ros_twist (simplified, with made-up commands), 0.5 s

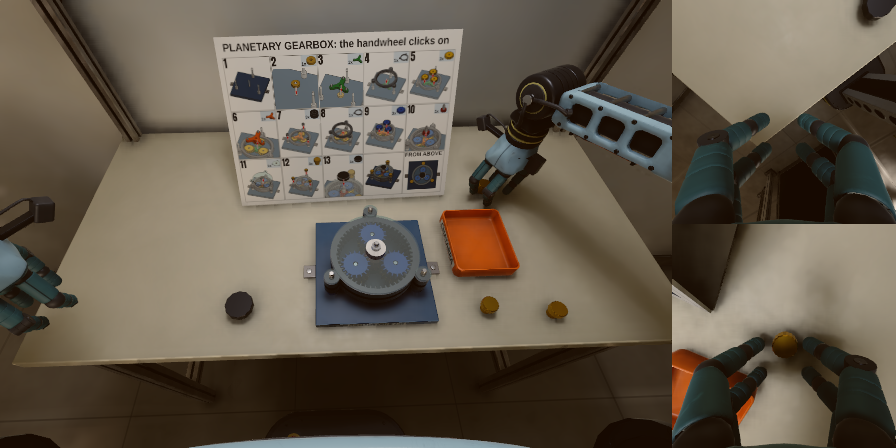R 554 -329 25, 0 0 -100, 51 -86 0, 39, tips 18 -28 132, 19 27 131, -19 28 131, -19 -27 131. L 289 370 135, 0 0 -100, -65 -76 0, 28, tips 19 22 131, 19 -23 131, -19 -22 131, -19 21 131. Base. Head -1 56. Camera 124 -1 537, 56 -1 -83, -2 -100 0

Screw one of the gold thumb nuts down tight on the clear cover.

right_twist: {linear: {x: -0.002, y: -0.002, z: 0.000}, angular: {x: 0.02, y: 0.00, z: 0.00}}
right_gripper: {position: 0.025}
right_thumb: {thumb_x: 0.000, thumb_y: 0.027, thumb_z: 0.000}
right_index: {index_x: 0.000, index_y: -0.025, index_z: -0.001}
right_middle: {middle_x: 0.000, middle_y: -0.025, middle_z: 0.000}
right_ring: {ring_x: 0.000, ring_y: 0.025, ring_z: -0.001}
left_twist: {linear: {x: 0.000, y: 0.000, z: 0.000}, angular: {x: 0.00, y: 0.00, z: 0.00}}
left_gripper: {position: 0.028}
left_thumb: {thumb_x: 0.000, thumb_y: 0.000, thumb_z: 0.000}
left_index: {index_x: 0.000, index_y: 0.000, index_z: 0.000}
left_middle: {middle_x: 0.000, middle_y: 0.000, middle_z: 0.000}
left_ring: {ring_x: 0.000, ring_y: 0.000, ring_z: 0.000}
cmd_vel: {linear: {x: 0.000, y: 0.000}, angular: {z: 0.000}}
head: {pan: 0.00, tilt: 0.00}
